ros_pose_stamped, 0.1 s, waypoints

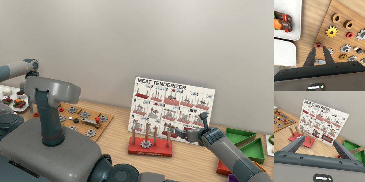R 608 -272 228, 65 53 -55, 63 -78 0, 128. L 509 604 49, -26 -21 -94, 62 -79 0, 32. Base. Camera -460 -565 1169, 73 39 -57, 49 -87 2
right_pose: {position: {x: 0.6082, y: -0.2718, z: 0.2282}, orientation: {x: -0.828, y: -0.294, z: -0.450, w: 0.158}}
right_gripper: {position: 0.1280}
left_pose: {position: {x: 0.5089, y: 0.6037, z: 0.0492}, orientation: {x: 0.931, y: 0.322, z: -0.162, w: 0.057}}
left_gripper: {position: 0.0324}
base: {forward: 0.0000, left: 0.0000, turn_left: 0.000}

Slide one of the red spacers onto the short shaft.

right_pose: {position: {x: 0.6081, y: -0.2726, z: 0.2281}, orientation: {x: -0.828, y: -0.294, z: -0.450, w: 0.158}}
left_pose: {position: {x: 0.5089, y: 0.6039, z: 0.0476}, orientation: {x: 0.931, y: 0.322, z: -0.162, w: 0.057}}
left_gripper: {position: 0.0384}
base: {forward: 0.0004, left: -0.0004, turn_left: 0.000}
